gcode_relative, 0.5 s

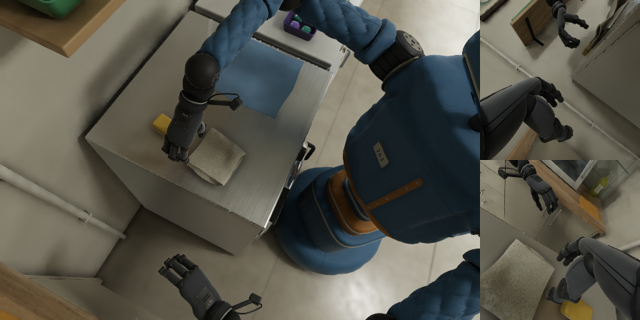R 645 -226 928, -11 -9 -99, 78 60 -14, 60, tips 17 8 124, 27 85 125, 6 85 125, -16 85 121. L 759 59 833, 47 -46 -75, -22 77 -60, 52, tips 17 -12 124, 27 -81 124, 6 -81 124, -16 -81 121. Camera 694 107 1618, -21 -34 -92, -94 32 9

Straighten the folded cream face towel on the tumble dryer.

T1 G91 G1 X-18.4 Y37.7 Z-0.3 A-2.0 B2.8 C0.0 S60.2
T2 G91 G1 X0.1 Y0.5 Z-0.1 A0.0 B0.0 C0.0 S51.9
